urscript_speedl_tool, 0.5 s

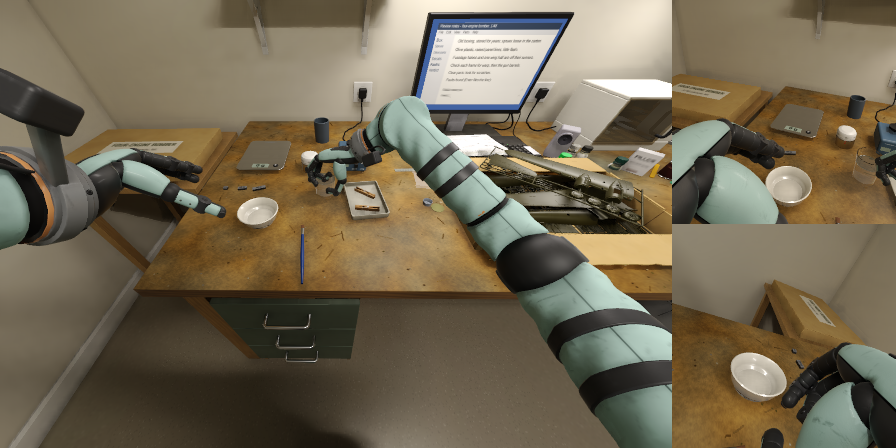R -33 297 388, -31 93 -19, -82 -16 55, 12, tips 14 22 90, 15 55 91, 5 37 62. L -163 167 221, 59 67 45, 62 -1 -79, 81, tips 13 10 103, 18 -89 104, 3 -89 105. Camera 451, 0 72 69, 100 0 0

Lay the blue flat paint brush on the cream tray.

speedl(in_tool([0.045, 0.016, 0.102, 0.30, -0.18, -0.61]), a=5) # right
rq_move(218) # right
set_thumb([0.000, -0.001, 0.002]) # right
set_index([0.001, 0.008, 0.003]) # right
set_middle([0.000, 0.000, 0.000]) # right
speedl(in_tool([0.000, 0.000, 0.000, 0.00, 0.00, 0.00]), a=5) # left
rq_move(0) # left
set_thumb([0.000, 0.000, 0.000]) # left
set_index([0.000, 0.000, 0.000]) # left
set_middle([0.000, 0.000, 0.000]) # left
